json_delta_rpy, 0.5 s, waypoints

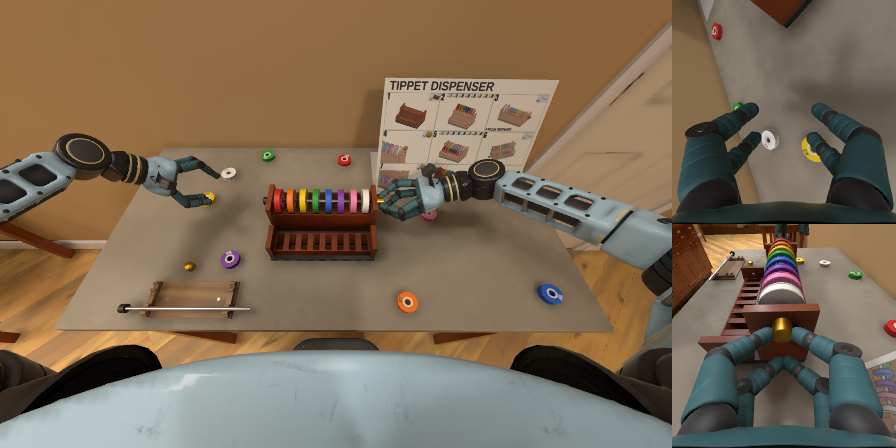R 464 -124 85, 1 91 -42, 100 -1 -1, 15, tips 19 -17 130, 19 14 130, -19 4 130, -19 -5 130. L 514 337 97, 37 -54 -76, -70 37 -61, 54, tips 19 36 131, 19 -34 131, -19 -34 131, -19 35 131. Base. Head 0 58. Camera 122 1 542, 53 0 -85, 0 -100 0

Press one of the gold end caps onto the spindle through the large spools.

{"right": {"position": {"x": 0.1, "y": -1.2, "z": 0.1}, "rotation": {"roll": 0.1, "pitch": 0.0, "yaw": -0.1}, "grip": 0.00, "thumb": {"thumb_x": 0.0, "thumb_y": 24.3, "thumb_z": -11.5}, "index": {"index_x": 0.0, "index_y": -38.2, "index_z": -27.6}, "middle": {"middle_x": 0.0, "middle_y": -37.0, "middle_z": -30.7}, "ring": {"ring_x": 0.0, "ring_y": 36.6, "ring_z": -29.6}}, "left": {"position": {"x": 12.2, "y": 23.9, "z": -13.2}, "rotation": {"roll": -22.9, "pitch": 17.4, "yaw": 20.1}, "grip": 0.51, "thumb": {"thumb_x": 0.0, "thumb_y": 0.5, "thumb_z": 0.2}, "index": {"index_x": 0.0, "index_y": -2.7, "index_z": 0.1}, "middle": {"middle_x": 0.0, "middle_y": -2.7, "middle_z": 0.1}, "ring": {"ring_x": 0.0, "ring_y": 2.9, "ring_z": 0.0}}}
